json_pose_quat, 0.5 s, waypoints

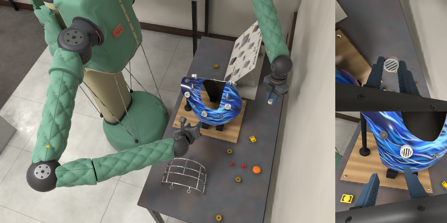R 619 -243 893, -2 83 -55, 87 29 41, 46. L 907 29 879, 5 -21 -98, 85 -51 15, 26. Base. Camera 880 -822 2044, -30 44 -85, 90 43 -10
{"right": {"position": [0.619, -0.243, 0.893], "rotation": [0.245, -0.438, -0.764, -0.406], "gripper": 0.046}, "left": {"position": [0.907, 0.029, 0.879], "rotation": [0.104, 0.868, 0.485, -0.028], "gripper": 0.026}, "base": [0.000, 0.000, 0.000]}

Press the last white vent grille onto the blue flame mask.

{"right": {"position": [0.580, -0.253, 0.854], "rotation": [0.105, -0.299, -0.902, -0.294]}, "left": {"position": [0.837, 0.036, 0.993], "rotation": [0.248, 0.783, 0.550, -0.153], "gripper": 0.000}}
